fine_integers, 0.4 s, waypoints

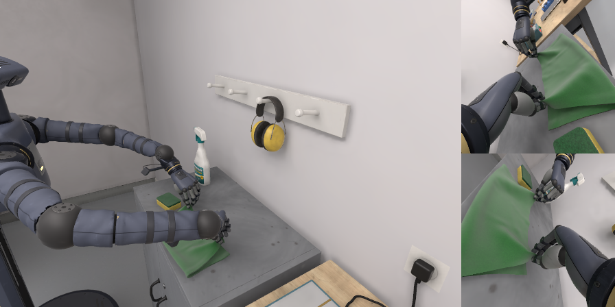R 591 -489 55, 39 5 -92, 26 95 17, 2, tips 13 36 126, 21 53 126, 4 54 126, -12 47 122, -27 49 109. L 581 -264 56, 18 -15 -97, -17 97 -19, 0, tips 15 -35 126, 22 -50 126, 3 -49 126, -13 -47 122, -28 -49 109. Camera 278 -1098 645, 47 79 -39, 86 -51 0
59063,-48886,5472,4144,27166,1593,211,1266,3637,12563,2109,5334,12633,384,5362,12630,-1246,4656,12181,-2715,4933,10936,58143,-26369,5604,-2801,29530,-2572,0,1484,-3473,12585,2180,-5049,12560,336,-4853,12611,-1252,-4660,12181,-2784,-4891,10921

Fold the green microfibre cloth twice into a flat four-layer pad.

60183,-48818,3820,4146,27107,1585,0,1565,4728,12271,2027,4505,12334,385,4857,12407,-1245,4728,12179,-2719,4955,10934,59373,-26363,3938,-2817,29503,-2601,0,1594,-4827,12233,2090,-4521,12358,436,-4393,12382,-1252,-4654,12181,-2771,-4968,10920
